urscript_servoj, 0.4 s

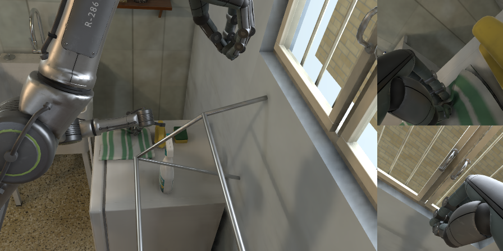R joints 139 13 20 10 -103 20, 669 4 920, 28 0 -96, 96 0 28, 0, tips 18 54 146, 27 61 150, 5 59 148, -15 61 145, -33 63 130. L joints 22 43 74 -4 -106 73, 540 730 25, -24 9 -96, 3 -99 -10, 6, tips 18 -40 148, 25 -64 149, 5 -65 149, -15 -68 145, -33 -69 130. Torso joints 807. Camera 502 -491 1190, 18 72 -67, 98 -15 11
servoj([2.4186, 0.2297, 0.3454, 0.1750, -1.7980, 0.3540]) # right
rq_move(255) # right
set_thumb([0.018, 0.054, 0.146]) # right
set_index([0.027, 0.061, 0.150]) # right
set_middle([0.005, 0.059, 0.148]) # right
set_ring([-0.015, 0.061, 0.145]) # right
set_little([-0.033, 0.063, 0.130]) # right
servoj([0.3855, 0.7520, 1.2897, -0.0758, -1.8446, 1.2757]) # left
rq_move(241) # left
set_thumb([0.018, -0.040, 0.148]) # left
set_index([0.025, -0.064, 0.149]) # left
set_middle([0.005, -0.065, 0.149]) # left
set_ring([-0.015, -0.068, 0.145]) # left
set_little([-0.033, -0.069, 0.130]) # left
set_torso([0.807])

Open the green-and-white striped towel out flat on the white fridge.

servoj([2.4199, 0.2296, 0.3420, 0.1749, -1.7958, 0.3538]) # right
rq_move(254) # right
set_thumb([0.021, 0.077, 0.135]) # right
set_index([0.023, 0.045, 0.142]) # right
set_middle([0.005, 0.053, 0.145]) # right
servoj([0.3859, 0.7476, 1.2956, -0.0796, -1.8517, 1.2760]) # left
rq_move(255) # left
set_thumb([0.018, -0.047, 0.148]) # left
set_index([0.025, -0.058, 0.149]) # left
set_middle([0.005, -0.057, 0.149]) # left
set_ring([-0.015, -0.060, 0.145]) # left
set_little([-0.033, -0.060, 0.130]) # left
